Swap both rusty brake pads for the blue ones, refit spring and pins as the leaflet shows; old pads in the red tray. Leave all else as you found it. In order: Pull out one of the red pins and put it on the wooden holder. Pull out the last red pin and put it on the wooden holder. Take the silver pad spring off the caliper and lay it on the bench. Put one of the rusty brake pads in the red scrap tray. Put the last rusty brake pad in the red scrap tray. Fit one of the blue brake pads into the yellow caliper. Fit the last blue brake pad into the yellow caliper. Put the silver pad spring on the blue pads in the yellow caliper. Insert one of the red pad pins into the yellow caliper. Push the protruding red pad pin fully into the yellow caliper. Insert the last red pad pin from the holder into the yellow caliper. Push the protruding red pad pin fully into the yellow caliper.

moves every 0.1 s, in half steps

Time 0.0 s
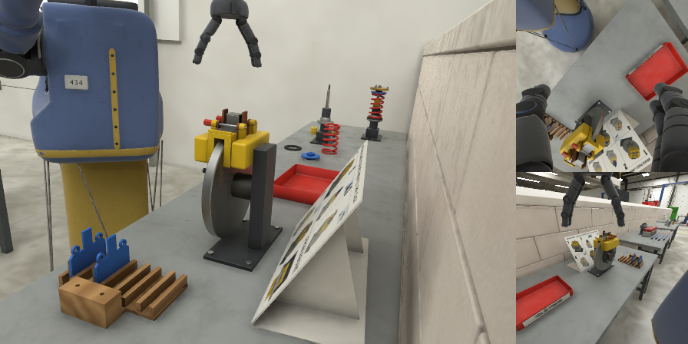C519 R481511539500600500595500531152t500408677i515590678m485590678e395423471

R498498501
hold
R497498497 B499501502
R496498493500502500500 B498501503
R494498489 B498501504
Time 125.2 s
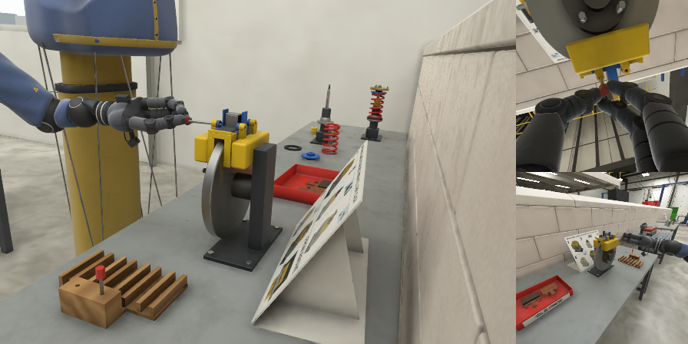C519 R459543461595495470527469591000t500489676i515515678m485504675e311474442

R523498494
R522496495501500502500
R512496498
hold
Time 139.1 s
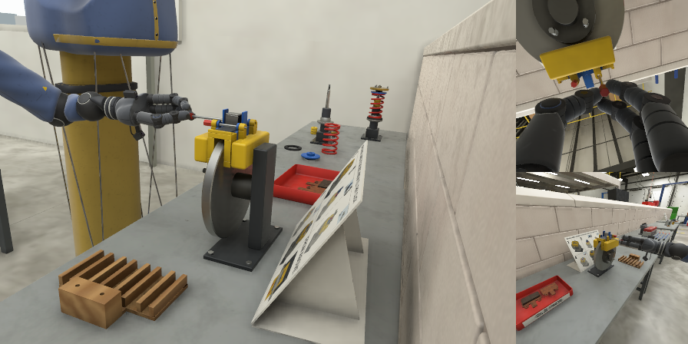C519 R459543477596497473525469592000t500489676i515515679m485503675e309482446

R517494496
R517494496
R512496498
hold
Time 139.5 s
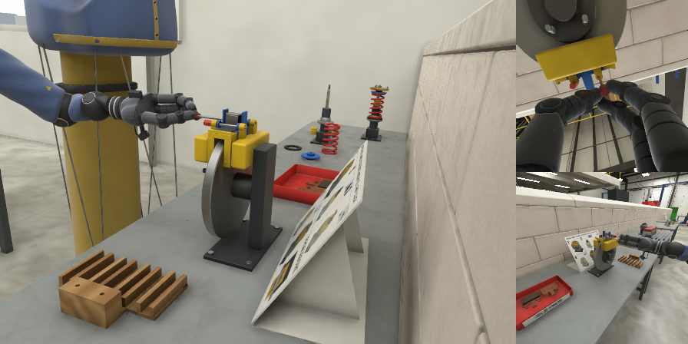C519 R462542476596497473525469592000t500489676i515515679m485503675e311482445

hold
hold
R508498501e508492494
R520498496
R526496494
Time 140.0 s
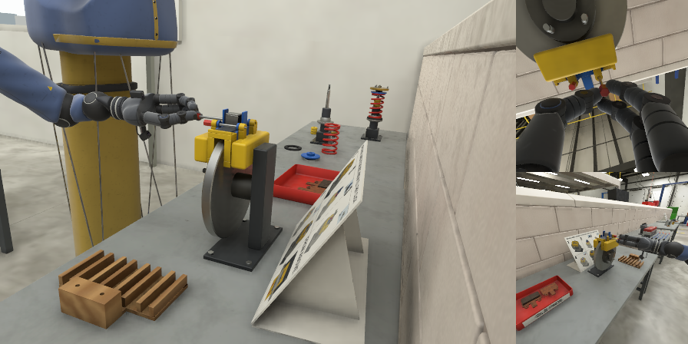C519 R464542476596497473525469592000t500489676i515515679m485503675e313481445

R523498494
R522496492
R519496495
R512498498
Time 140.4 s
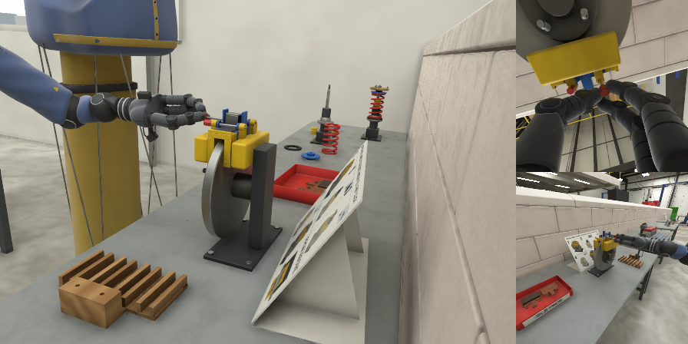C519 R468542473596497472525469592000t500489676i515515679m485503675e316482444

hold
hold
Rt500509497i500483493
R500498503
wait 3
R500496503
hold
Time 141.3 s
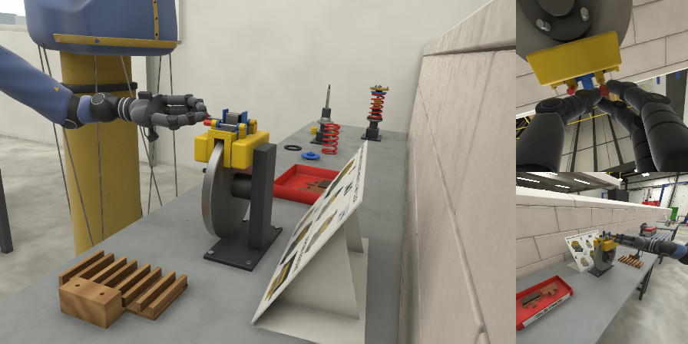C519 R469542473596497472525469592000t500489676i515515679m485503675e316482444

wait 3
Rt500504499i500492497m500499500
Rt500499500i500501500m500501500
Rt500498500i500502500m500502500
Rt500497500i500502500m500503500
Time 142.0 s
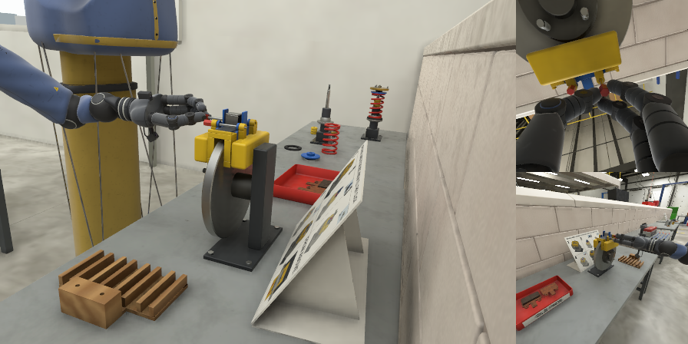C519 R468542473596497473525469592000t500488677i515517679m485504675e316482444

Rt500496500i500503499m500504500
R500498503t500493500i500505499m500509501
Ri500504499m500510502
Ri500499500m500509502
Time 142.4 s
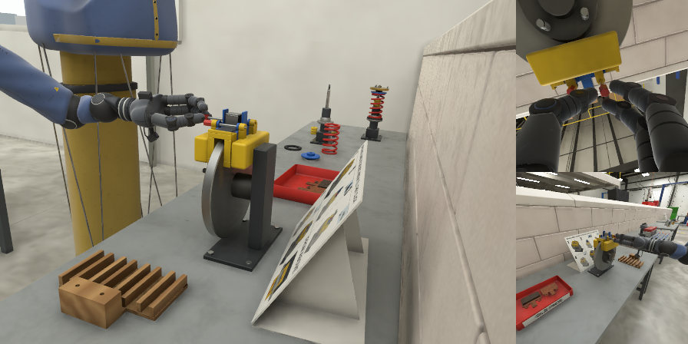C519 R469543473596497473525469592013t500481677i515521678m485512676e316482444

Rt500499500i500498500m500506502
hold
R492498506i500499500
R483498511
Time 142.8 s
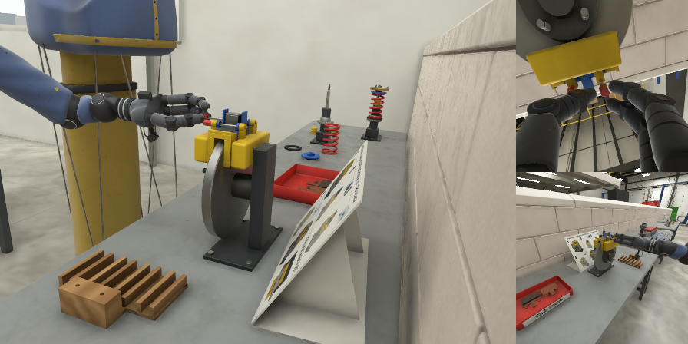C519 R468543473596497473525469592016t500480677i515519678m485518678e315482444

R472498516
R466498518m500501500
R473496515
R488496507
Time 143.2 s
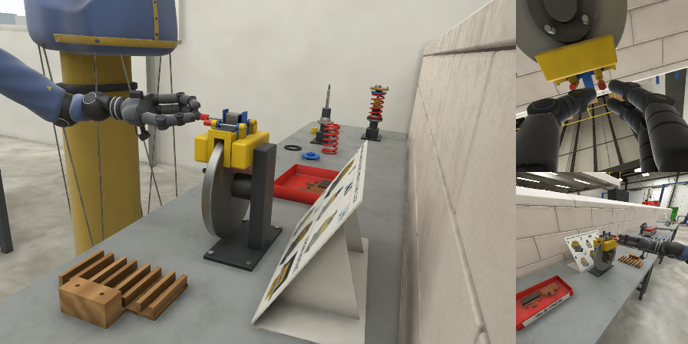C519 R462543476596497472525469592016t500480677i515519678m485518678e311482445

hold
hold
Rt500501500i500499500
R501496502t500505500i500495500m500496500
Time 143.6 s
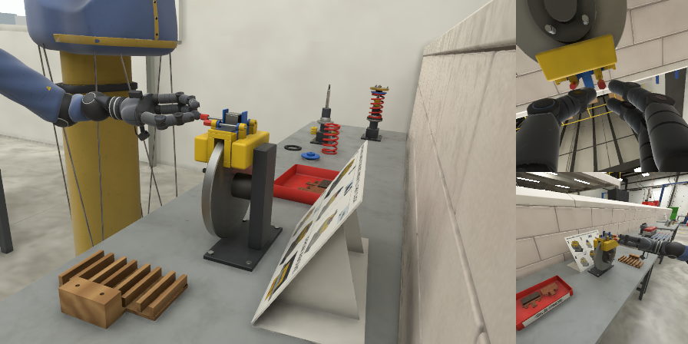C519 R462543476596497473525469592016t500480677i515519678m485519678e311482445

R501496502500498500500t500505500i500495500
R502496499t500505500i500495500m500495500
R502496499t500505500i500495500m500495500
R504496499t500505500i500495500m500495500
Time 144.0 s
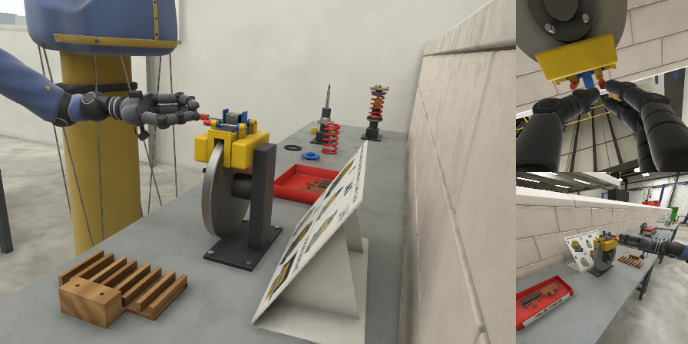C519 R462542475596497473524469592003t500487677i515512678m485513678e311481445

R504496499t500505500i500494500m500495500
R509496498t500504500m500495500
R515496496t500503499i500497499m500498499
R525496492t500511495i500491496m500492497e518496493
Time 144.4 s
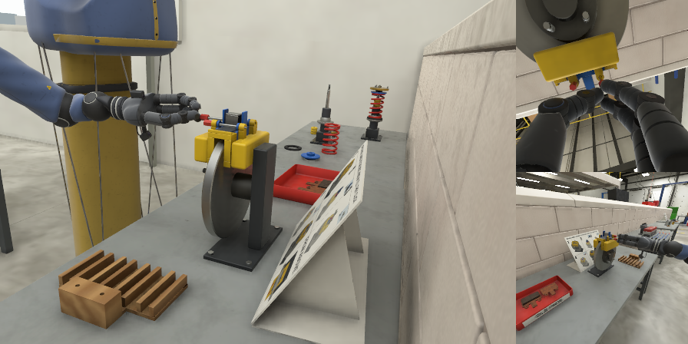C519 R464542474596497473524469592000t500492677i515507678m485508678e312481445

R532496489t500520490i500485493m500485493
R540496485t500524486i500481491m500481491
R544498481
R541498484
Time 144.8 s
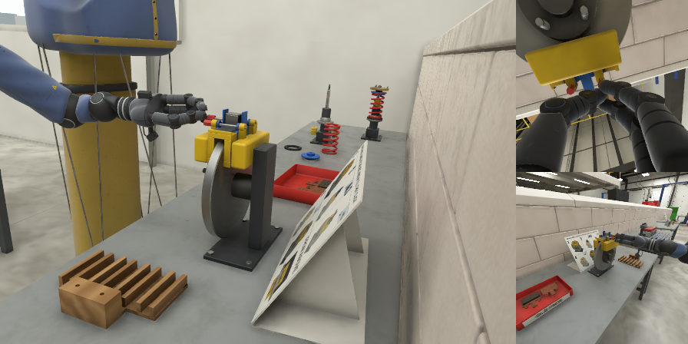C519 R470542472596497474524469592000t500495675i515505675m485504676e316481444

R535496486i500483493
R529496489
R526496491
R519496495
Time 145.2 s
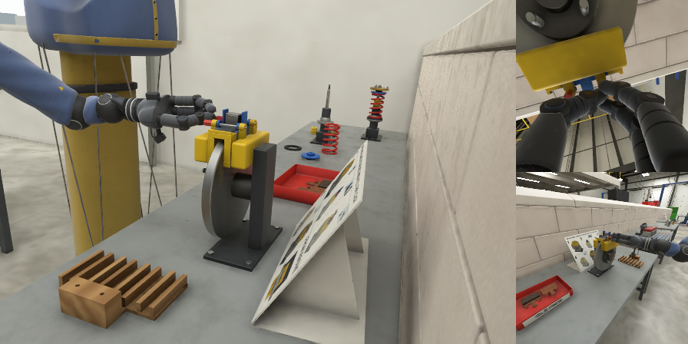C519 R475542470597497474524469592000t500496675i515504675m485504676e319482444

hold
hold
R494496502t500517490i500488495m500488494
R473496512t500500497i500503500m500503499e483492501
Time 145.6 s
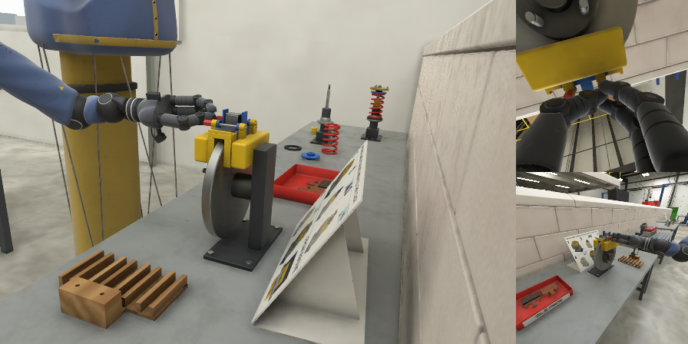C519 R474542470596497474524469592000t500496675i515504676m485504676e318482444

R449498524t500482501i500520502m500515501e471490503
R436496529t500475502m500524502
R440496528t500476503i500522502m500523502
R457494520i500513501m500514501
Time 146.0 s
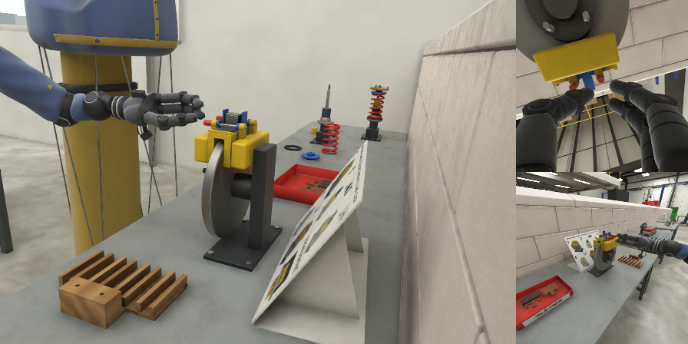C519 R463542475596498473525469592029t500473676i515523677m485525678e311480445

R479498512
hold
R501498502
hold
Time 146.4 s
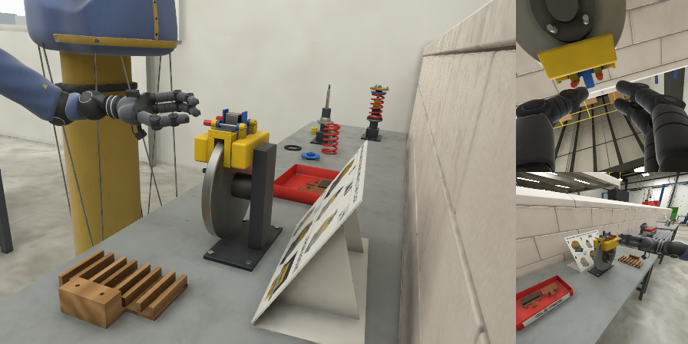C519 R460542476596497473524469592040t500468677i515530678m485530678e310480445

hold
hold
hold
hold
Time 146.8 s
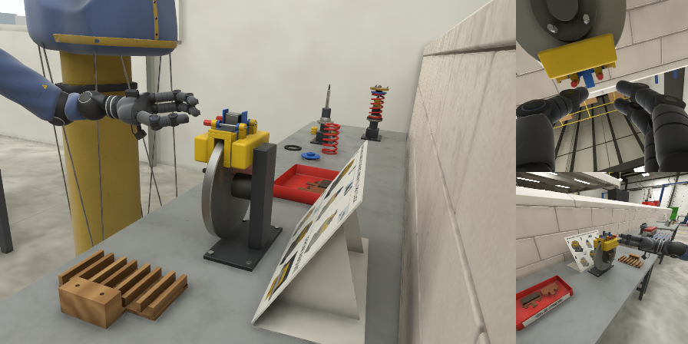C519 R460542476596497473524469592040t500468677i515530678m485530678e309480445

hold
hold
hold
hold
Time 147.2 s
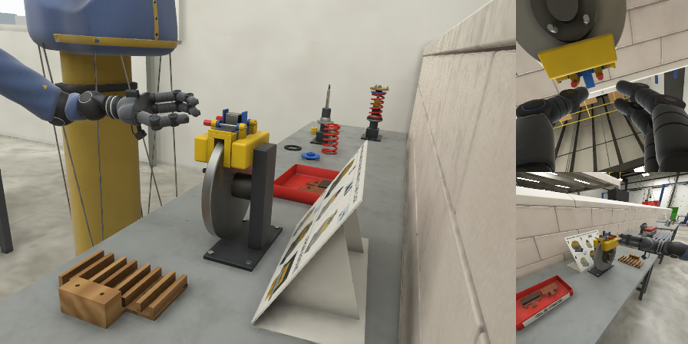C519 R460542476596497473524469592040t500468677i515530678m485530678e309480445

hold
hold
hold
hold
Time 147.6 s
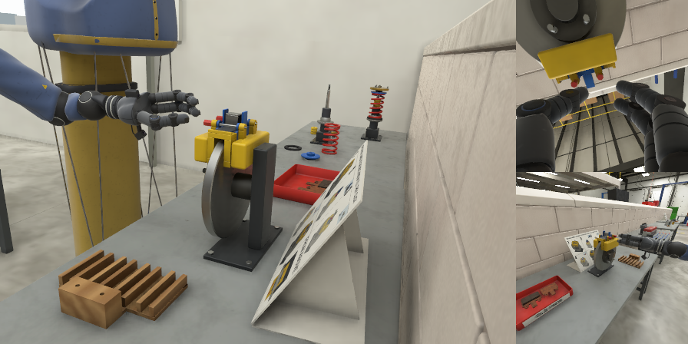C519 R460542476596497473524469592040t500468677i515530678m485530678e309480445

done
